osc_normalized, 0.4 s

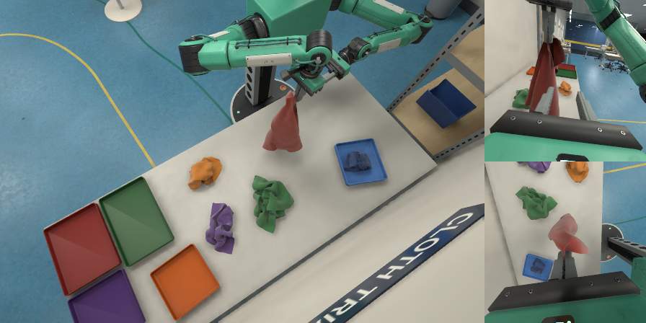R 494 -286 1247, 1 -11 -99, -100 -9 0, 2. L 422 -129 1164, 3 -99 -16, -100 -2 -3, 46. Base. Camera 846 -718 2015, -31 17 -94, 52 85 -1

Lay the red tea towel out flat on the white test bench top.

[-0.001, -0.002, -0.002, 0.000, 0.000, 0.000, 0.99, 0.029, -0.353, 0.088, -0.109, -0.052, 0.050, 0.19, 0.000, 0.000, 0.000]
